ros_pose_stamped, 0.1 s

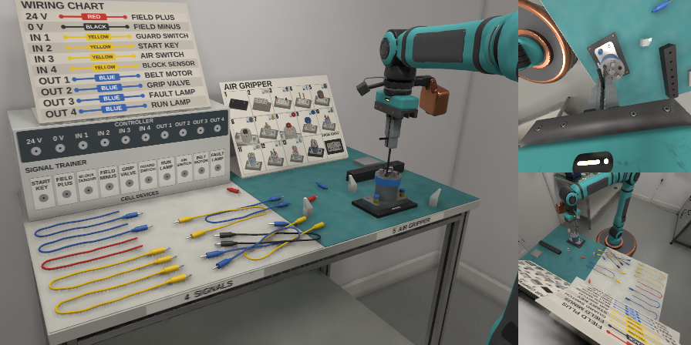R 572 -8 180, 0 -1 -100, 99 13 0, 4. Base. Camera -397 497 485, 92 -17 -35, -17 -98 2
pose: {position: {x: 0.5719, y: -0.0084, z: 0.1797}, orientation: {x: 0.660, y: 0.751, z: -0.003, w: 0.003}}
gripper: {position: 0.0043}
base: {forward: 0.0000, left: 0.0000, turn_left: 0.000}

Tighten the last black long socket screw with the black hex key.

pose: {position: {x: 0.5718, y: -0.0084, z: 0.1802}, orientation: {x: 0.395, y: 0.919, z: -0.002, w: 0.003}}
gripper: {position: 0.0005}
